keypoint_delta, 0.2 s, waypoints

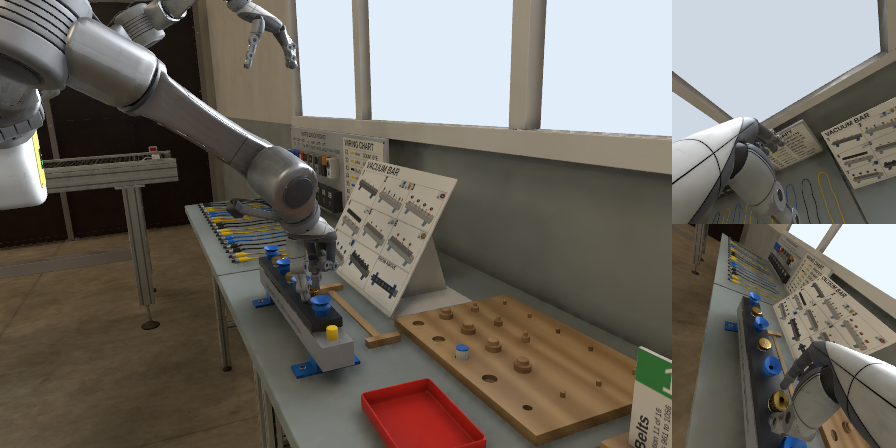R -58 315 815, 0 100 0, 32 0 95, 22, tips 14 23 134, 17 76 135, 7 47 71, -11 45 63. L -159 -91 1338, 0 100 0, -84 0 -54, 104, tips 9 10 133, 25 -112 135, 6 -113 135, -11 -113 131. Camera 415, -1 24 97, 100 5 0

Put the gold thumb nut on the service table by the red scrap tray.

R500500500501500504499500495t500501500i499501500m499500507r500499506 L500500500
